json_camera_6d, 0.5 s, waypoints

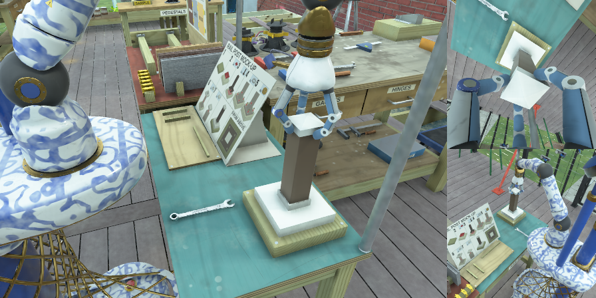R 161 -46 612, 3 82 58, 95 -20 24, 50, tips 0 -29 142, 33 12 143, -33 11 144. Base. Camera 1349, -2 -82 -57
{"arm": {"position": [0.161, -0.046, 0.612], "rotation": [-0.311, -0.540, 0.782, 0.950, -0.200, 0.239], "gripper": 0.050, "thumb": [0.000, -0.029, 0.142], "index": [0.033, 0.012, 0.143], "middle": [-0.033, 0.011, 0.144]}, "base": [0.000, 0.000, 0.000]}

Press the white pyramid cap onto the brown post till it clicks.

{"arm": {"position": [0.165, -0.047, 0.613], "rotation": [-0.311, -0.541, 0.781, 0.950, -0.197, 0.242], "gripper": 0.036, "thumb": [0.000, -0.006, 0.133], "index": [-0.007, -0.004, 0.122], "middle": [0.008, -0.005, 0.122]}, "base": [0.000, 0.000, 0.000]}
